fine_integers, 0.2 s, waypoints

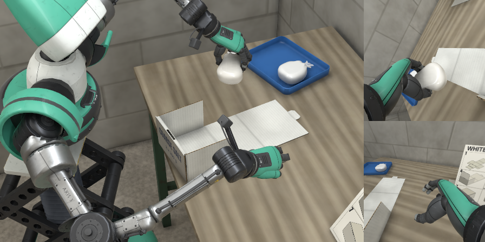R 574 -151 161, -12 56 -82, 95 30 6, 70, tips 15 4 124, 24 89 125, 6 89 125, -10 41 66, -21 39 59. L 494 222 184, 2 18 -98, -100 10 0, 42, tips 14 -17 124, 24 -75 126, 7 -73 126, -10 -43 56, -22 -41 51. Base. Camera 532 -1233 1253, -10 74 -66, 99 9 -5
57409,-15106,16055,-15386,-21335,-5609,7032,1475,407,12436,2397,8946,12544,612,8931,12492,-983,4064,6597,-2114,3942,5949,49390,22191,18377,-20163,22194,1818,4239,1415,-1672,12443,2402,-7533,12563,652,-7290,12576,-968,-4301,5587,-2165,-4139,5093,0,0,0

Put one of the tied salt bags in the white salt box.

57368,-15155,16166,-15438,-21366,-5556,7041,1487,385,12398,2384,8950,12484,618,8951,12494,-985,4068,6614,-2092,3943,5950,42696,7939,17845,-24645,17640,2349,2701,1567,-3383,12148,2302,-6546,12364,602,-6469,12350,-1018,-4257,5596,-2112,-4101,5125,29,30,-6
